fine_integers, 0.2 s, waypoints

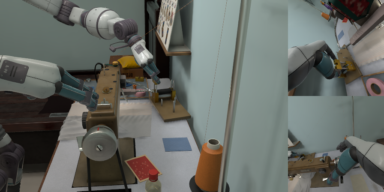R 552 -452 306, 12 70 -71, 98 -18 0, 119, tips 21 -14 152, 30 130 154, 6 130 155. L 763 134 125, 49 11 -86, -31 95 -5, 24, tips 21 -27 153, 22 -88 155, 9 -56 79. Base. Camera 750 -984 547, -3 91 -41, 100 3 -2
55210,-45223,30563,-19343,-16155,-7996,11900,2139,-1359,15192,2990,12963,15359,579,13029,15450,76299,13402,12506,-4273,25784,448,2422,2140,-2697,15319,2237,-8759,15461,880,-5560,7890,0,0,0

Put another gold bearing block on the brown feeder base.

55194,-45225,30565,-19342,-16155,-7996,11900,2126,-1344,15195,2996,12954,15362,572,13022,15453,76185,13368,11999,-4273,25783,452,905,2244,-4253,15011,2450,-7223,15107,880,-5485,7943,-7,8,4
